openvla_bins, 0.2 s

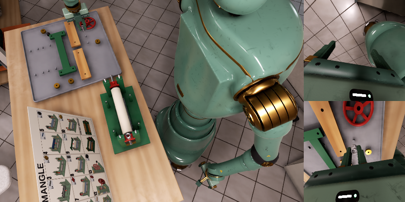R -362 -385 1080, 0 42 91, 93 -34 16, 17. L 303 426 1175, -1 42 91, -35 -85 39, 110. Base. Camera 1765, 1 -42 -91

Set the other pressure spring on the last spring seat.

139 140 108 128 121 113 27 128 128 128 128 128 128 255 128 128 128
